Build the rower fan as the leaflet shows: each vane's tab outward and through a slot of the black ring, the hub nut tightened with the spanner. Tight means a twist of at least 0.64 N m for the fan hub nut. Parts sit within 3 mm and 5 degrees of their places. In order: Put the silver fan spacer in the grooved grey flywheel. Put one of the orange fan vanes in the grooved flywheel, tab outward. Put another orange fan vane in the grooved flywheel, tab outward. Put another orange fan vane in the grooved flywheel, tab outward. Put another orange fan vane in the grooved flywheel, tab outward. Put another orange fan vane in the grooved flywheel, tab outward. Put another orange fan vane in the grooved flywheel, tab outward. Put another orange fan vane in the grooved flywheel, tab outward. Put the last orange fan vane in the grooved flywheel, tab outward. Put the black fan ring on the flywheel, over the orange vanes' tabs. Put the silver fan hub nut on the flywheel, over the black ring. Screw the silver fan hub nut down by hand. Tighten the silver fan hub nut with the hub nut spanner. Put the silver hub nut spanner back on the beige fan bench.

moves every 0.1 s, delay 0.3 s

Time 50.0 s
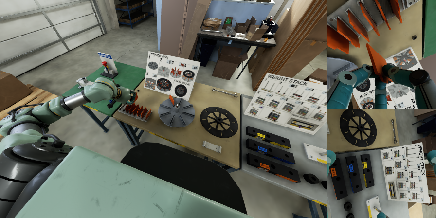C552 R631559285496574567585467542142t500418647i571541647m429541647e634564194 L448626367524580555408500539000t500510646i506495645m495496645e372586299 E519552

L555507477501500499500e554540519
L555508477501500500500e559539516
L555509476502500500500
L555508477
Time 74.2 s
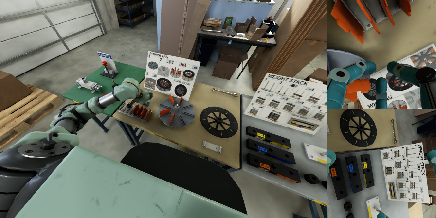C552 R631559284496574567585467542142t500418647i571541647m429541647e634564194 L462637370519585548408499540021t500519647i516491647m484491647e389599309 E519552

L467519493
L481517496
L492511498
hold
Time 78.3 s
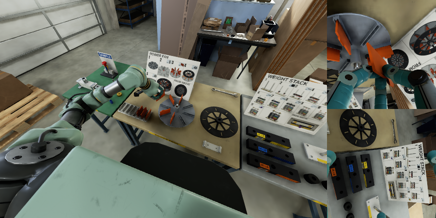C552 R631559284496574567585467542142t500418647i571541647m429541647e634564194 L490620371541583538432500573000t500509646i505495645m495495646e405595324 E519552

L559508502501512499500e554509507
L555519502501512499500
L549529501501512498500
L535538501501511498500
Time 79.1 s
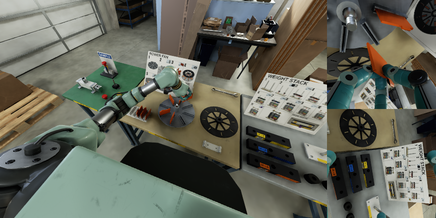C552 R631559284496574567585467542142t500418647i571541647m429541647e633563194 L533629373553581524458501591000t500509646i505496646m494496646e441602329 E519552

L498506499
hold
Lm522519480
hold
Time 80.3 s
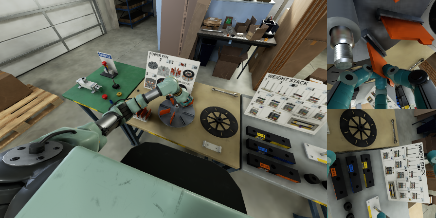C552 R631559284496574567585467542142t500418647i571541647m429541647e634563194 L535641373555581521463501593000t500510647i505496646m494496646e442608326 E519552

L498500499500501501500m521519481
L498501499501501502500
L498503499
L499504499501500501500t500475483i481520482
L498505499
L498505499
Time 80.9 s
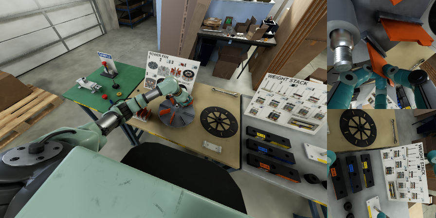C552 R631559284496574567585467542142t500418647i571541647m429541647e634563194 L535641373554581521464499593000t500510647i505496646m494496646e443607326 E519552

L497503498
L496502498500500501500
L497500499499500502500
L499501500498500504500m520519482
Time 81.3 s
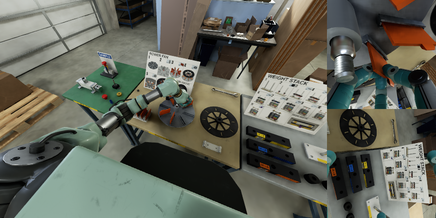C552 R631559284496574567585467542142t500418647i571541647m429541647e634563194 L535644373554581522464499593000t500510647i505496646m494496646e443608325 E519552

L501502500498500505500
L502503500498500506500
L502503500
L501503500499500503500
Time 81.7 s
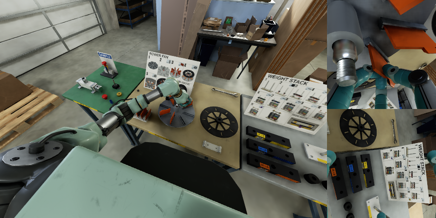C552 R631559284496574567585467542142t500418647i571541647m429541647e634563194 L534645373551583521464499593000t500510647i505496646m494496646e443608326 E519552

L500502499
Lt500474483i482520483m519519482
L499499499
hold
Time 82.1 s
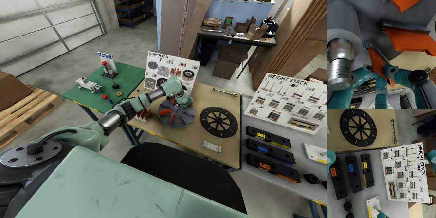C552 R631559284496574567585467542142t500418647i571541647m429541647e634563194 L535647373547586519464499593000t500510647i505496646m494496646e447606327 E519552

hold
Lt500486492i490509492m510510492
L499498498t500501500i499500500m501500500
Lt500502500i501499500m499499500
L499496498t500502500i502499500m498499500
L499486499t500502499i503499499m497499499
L498473499t500507500i508496500m493496500
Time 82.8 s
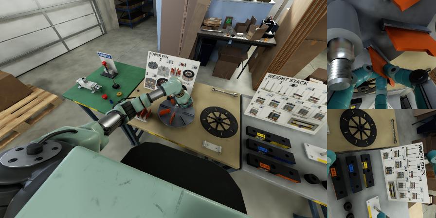C552 R631559284496574567585467542142t500418647i571541647m429541647e634563194 L535647373546586519464499593002t500512647i506495646m493496646e447606327 E519552

L495460499500497499500t500508499i508496500m492496500
L488454498500493499500t500504500i507497501e493485510
L474457496500489499500
L458466494500487499500
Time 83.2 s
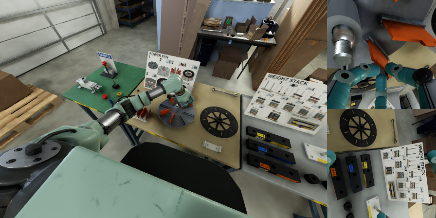C552 R631559284496574567585467542142t500418647i571541647m429541647e634563194 L535641373546586519464499593013t500517647i511493646m489493646e447604328 E519552

L445480493500486499500t500499500
L440491492500486499500
L439501491500486499500
L439505491500486499500
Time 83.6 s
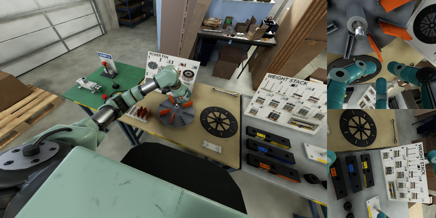C552 R631559284496574567585467542142t500418647i571541647m429541647e633563194 L524627371544586526451499587021t500519647i516491646m484491646e439600331 E519552

L440509491500486499500e449505478
L440511491500486499500e451504475
L441513491500486499500e452503473
L440513492501486500500e452499471
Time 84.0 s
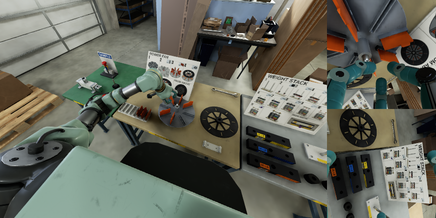C552 R631559284496574567585467542142t500418647i571541647m429541647e634564194 L503627369540585534436499577021t500519647i516491646m484491646e419600327 E519552

L441515492501486500500
L441515492501486500500
L442518492500486499500
L443518492501486499500
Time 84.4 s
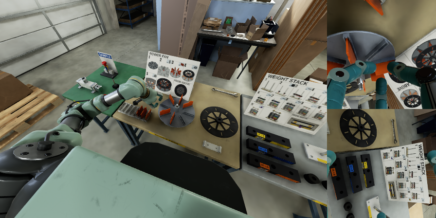C552 R631559284496574567585467542142t500418647i571541647m429541647e634564194 L481632366534584542423500564021t500519647i516491646m484491646e400601317 E519552

L449520493501487499500
L457520494501489500500
L471520496500492500500
L483517497500495500500
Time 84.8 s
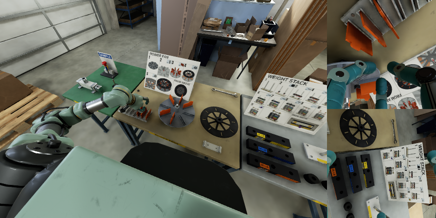C552 R631559285496574567585467542142t500418647i571541647m429541647e634564194 L460639364527584548413500549021t500519647i516491646m484491646e383597305 E519552

L493511498500497500500
L497504499
hold
hold
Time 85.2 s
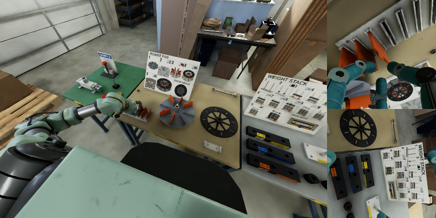C552 R631559285496574567585467542142t500418647i571541647m429541647e634564194 L450646362523583550409500541021t500519647i516491646m484491646e376595297 E519552

hold
hold
L500499499
L501499499
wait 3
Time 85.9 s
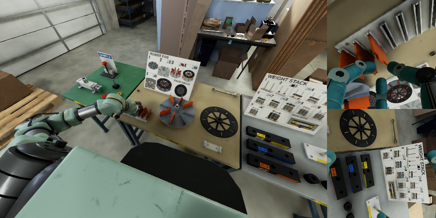C552 R631559285496574567585467542142t500418647i571541647m429541647e634564194 L449647362522583551408500540021t500519647i516491646m484491646e376595296 E519552

L501505504
L502512508
L502518508
L501519506t500496500i497502500m503502500
L500518502t500495500i496502500
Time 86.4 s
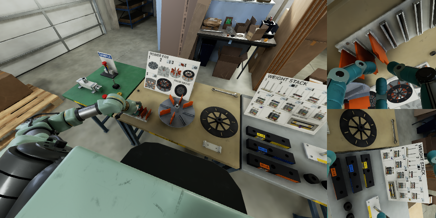C552 R631559285496574567585467542142t500418647i571541647m429541647e634564194 L450647363522583551408500540021t500519647i516491646m484491646e376596297 E519552

L499514500t500495500i496502500m504502500e505511495
L498508499t500495500i496502500m504502500
L499503499t500495500i496502500m504502500
Lt500495500i496503500m504502500
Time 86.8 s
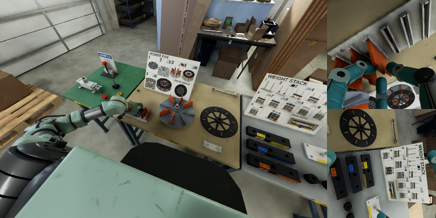C552 R631559285496574567585467542142t500418647i571541647m429541647e634564194 L451654365522583551408500540016t500516647i514492647m486492646e379600296 E519552

Lt500499500i496503500m504503500
Li500501500m504503500
L499498500t500501499m505504499
L499488500500502500500t500497499i498502499m501502499
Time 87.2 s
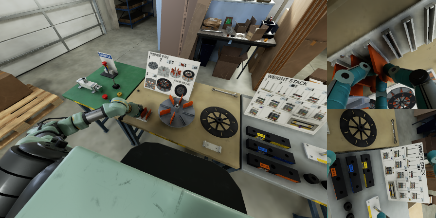C552 R631559285496574567585467542142t500418647i571541647m429541647e634564194 L450657365522583551408500540008t500511647i510494647m490493647e380602295 E519552

L499477500500505499500t500488495i486508492m510507493
L499467500501511499500t500480489i476514484m520512485
L499464499501517499500t500475484i472517477m526516477
L500462500501521499500i475517479
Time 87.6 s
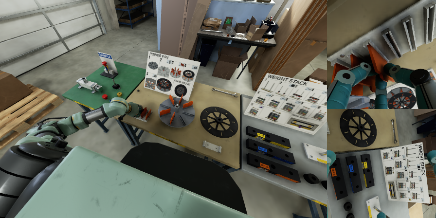C552 R631559285496574567585467542142t500418647i571541647m429541647e634564194 L450656365522584550408500540006t500512647i510494647m493495647e380601296 E519552

L502462501501522499500i476517479m525516478
L504463502501522499500i475517478m525516478
L506464502501522499500
L509465503501522499500
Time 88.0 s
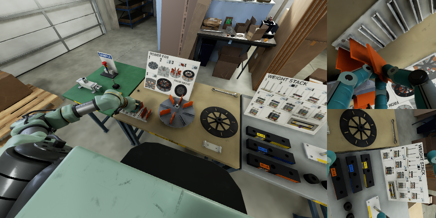C552 R631559285496574567585467542142t500418647i571541647m429541647e634564194 L451644365532583546417500556000t500509646i505495646m494495645e374590298 E519552

L514466504500522499500
L519470505500522499500
L524475506500523499500
L529485508501523498500
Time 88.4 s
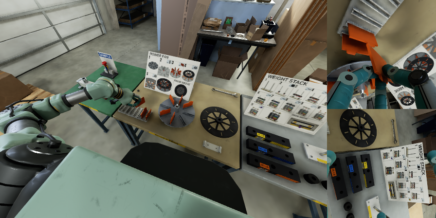C552 R631559285496574567585467542142t500418647i571541647m429541647e634564194 L454629366546582535439500579000t500509646i505495646m494495645e372580303 E519552

L532493509501522498500
L533502509501522498500
L533507509501522499500
L532512509500522499500
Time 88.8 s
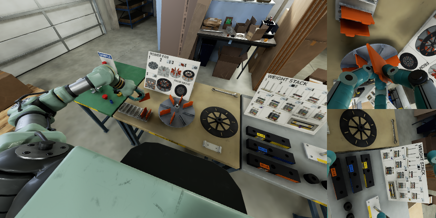C552 R631559285496574567585467542142t500418647i571541647m429541647e634564194 L462621369554581523461500592000t500509646i505495646m494495645e378582309 E519552

L532514508500521499500
L531515508500521499500
L531516508501521499500
L529517508501522499500
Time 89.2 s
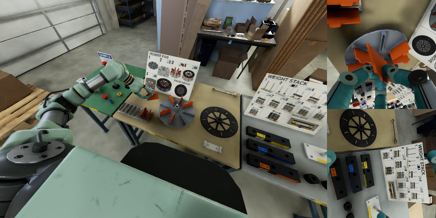C552 R631559285496574567585467542142t500418647i571541647m429541647e634564194 L475624372560580507489500599000t500509646i505495645m494495645e391588318 E519552

L528519507500521499500
L523520506500520499500
L517521505500517499500
L509520503500511499500
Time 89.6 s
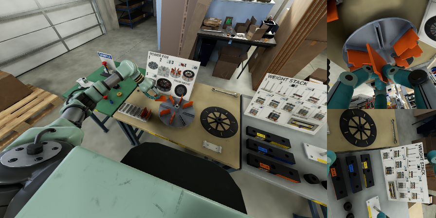C552 R631559284496574567585467542142t500418647i571541647m429541647e634564194 L488631375560579488520500598000t500509646i505495645m494495645e411593328 E519552

L503519500500506500500
L499511499
L498505499
hold
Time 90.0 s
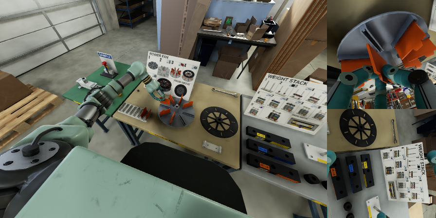C552 R631559284496574567585467542142t500418647i571541647m429541647e634564194 L493638376558578476538501592000t500509646i505495645m494495645e421594331 E519552

hold
hold
hold
L499500499502499500500
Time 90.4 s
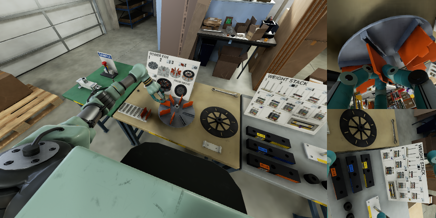C552 R631559284496574567585467542142t500418647i571541647m429541647e634564194 L494641376557578475540500592000t500509646i505495645m494495645e423595331 E519552

L499501498504499499500
L499503498504499499500
L499504499
L499504500
L498504500
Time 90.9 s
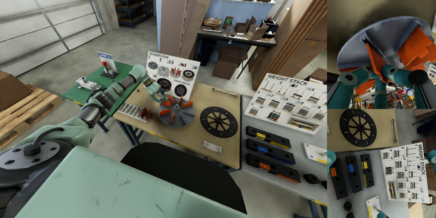C552 R631559284496574567585467542142t500418647i571541647m429541647e634564194 L494642376557579478539498592000t500509646i505495645m494495645e422596330 E519552

L497503500
L496501500501500501500
L498501499502500503500
L500501499502500505500
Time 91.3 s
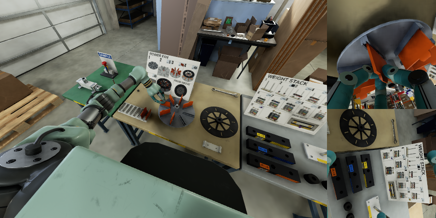C552 R631559284496574567585467542142t500418647i571541647m429541647e634564194 L494644376557579479539497592000t500509646i505495645m494495645e421597329 E519552

L502503498502500506500
L502503498502500505500
L501504498502500503500
L500502498
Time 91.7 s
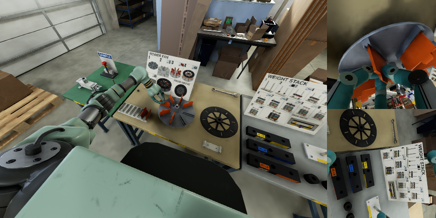C552 R631559284496574567585467542142t500418647i571541647m429541647e634564194 L493645376554582480539496592000t500509646i505495645m494495645e422597329 E519552

hold
L499500499
hold
hold
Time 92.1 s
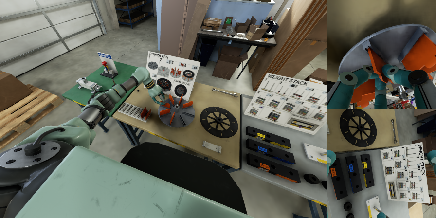C552 R631559284496574567585467542142t500418647i571541647m429541647e634564194 L494647376551584482539496592000t500509646i505495645m494495645e422598329 E519552

hold
L499493499
L499488499
L499485499499500498500
L499486499497500496500
L499490499495500494500
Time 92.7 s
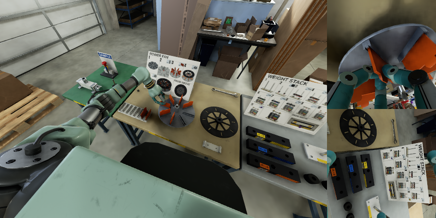C552 R631559284496574567585467542142t500418647i571541647m429541647e634564194 L494646376551584482539496592000t500509646i505495645m494495645e422597329 E519552

L498493500494500493500
L499497500495500493500
L499498499496500494500
hold
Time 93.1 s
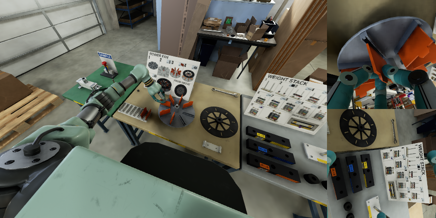C552 R631559284496574567585467542142t500418647i571541647m429541647e634564194 L494642376555581478539498592000t500509646i505495645m494495645e421596330 E519552

hold
hold
hold
L498499500
